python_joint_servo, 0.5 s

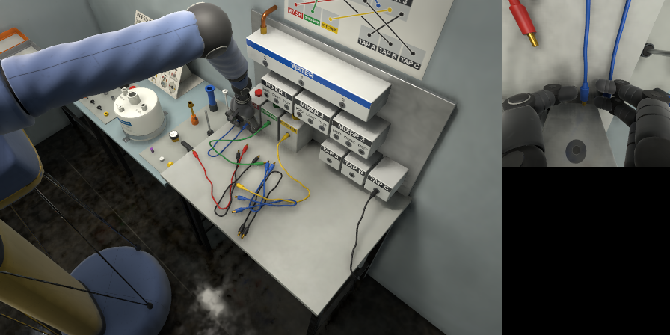R joints 89 10 -145 72 -28 13 59, 874 -78 818, 6 14 -99, -21 97 12, 26, tips 0 -25 158, 15 24 160, -15 23 160. Torso joints 928. Base. Camera 255 -969 1961, 35 49 -80, 76 -64 -6
arm.servo_j([1.559, 0.178, -2.524, 1.257, -0.481, 0.229, 1.037])
arm.gripper.move(0.026)
arm.move_thumb(0.000, -0.025, 0.158)
arm.move_index(0.015, 0.024, 0.160)
arm.move_middle(-0.015, 0.023, 0.160)
torso.move(0.928)
base.move(0.000, 0.000, 0.000)

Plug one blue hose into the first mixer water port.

arm.servo_j([1.526, 0.197, -2.474, 1.240, -0.516, 0.194, 0.991])
arm.move_thumb(0.000, -0.025, 0.159)
torso.move(0.933)
